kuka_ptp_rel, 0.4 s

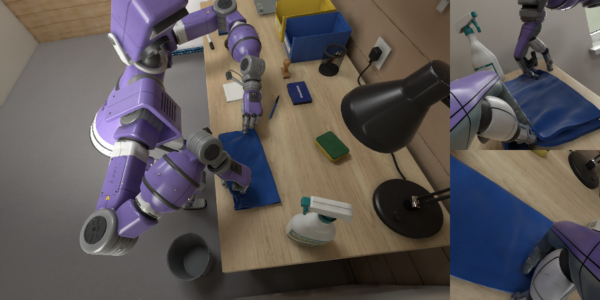R joints -38 74 85 144 -104 91 -138, 318 -365 24, -25 -10 -96, 96 -15 -24, 17, tips 15 24 125, 15 69 126, 6 44 74, -10 41 66. L joints 126 23 -100 107 124 -26 -23, 388 -158 28, -24 -36 -90, -7 93 -35, 0, tips 15 -40 126, 16 -55 126, 6 -45 63, -10 -43 55. Torso joints 332. Camera 329 -630 672, -3 53 -85, 99 -10 -10

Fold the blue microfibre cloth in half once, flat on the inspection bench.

R: PTP_REL {A1 0.01, A2 -0.01, A3 0.02, A4 0.05, A5 0.01, A6 0.03, A7 0.03}
R: GRIP(17.7)
L: PTP_REL {A1 -1.67, A2 -0.20, A3 2.29, A4 -3.55, A5 1.14, A6 -3.65, A7 -2.66}
L: GRIP(0.6)
